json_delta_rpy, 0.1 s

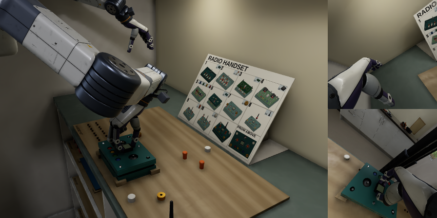R 347 -267 73, 0 0 -100, -100 10 0, 24, tips 16 26 124, 24 65 126, 7 66 125, -11 42 56, -22 42 51. L 664 167 268, 0 0 -100, -100 1 0, 96, tips 15 12 123, 21 -106 124, 4 -106 125, -13 -106 122, -28 -104 102. Base. Camera 21 -934 509, 53 75 -39, 82 -58 0

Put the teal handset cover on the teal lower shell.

{"right": {"position": {"x": 0.2, "y": 0.0, "z": -2.0}, "grip": 0.10}}
